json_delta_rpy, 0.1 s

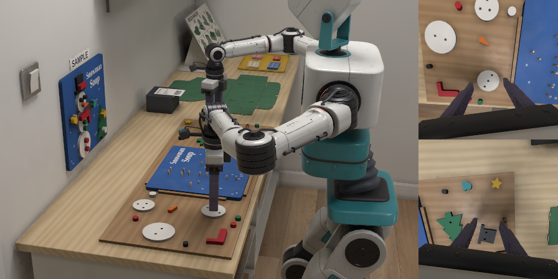R 475 -390 853, 0 0 -100, -27 -96 0, 62. L 372 220 856, 0 0 -100, 16 -99 0, 83. Base. Camera 132 1714 1701, 15 -90 -40, -98 -17 1

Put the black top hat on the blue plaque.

{"right": {"position": {"x": -17.2, "y": 3.4, "z": -0.1}, "rotation": {"roll": 0.0, "pitch": -0.1, "yaw": -1.0}, "grip": 0.52}}
